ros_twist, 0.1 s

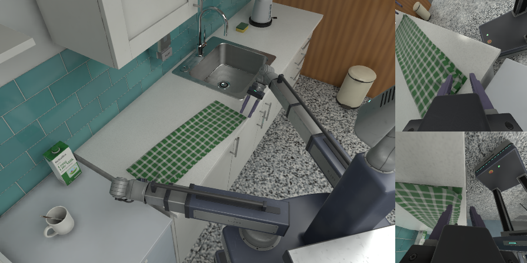R 696 -10 51, -38 50 -78, -80 -60 1, 40. L 332 502 49, 30 -54 -79, -92 7 -39, 40. Camera -328 482 1123, 66 -15 -74, -22 -98 0

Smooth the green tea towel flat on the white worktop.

right_twist: {linear: {x: -0.003, y: 0.011, z: 0.001}, angular: {x: 0.02, y: -0.04, z: 0.00}}
right_gripper: {position: 0.040}
left_twist: {linear: {x: 0.013, y: -0.014, z: 0.001}, angular: {x: -0.05, y: 0.12, z: 0.18}}
left_gripper: {position: 0.040}
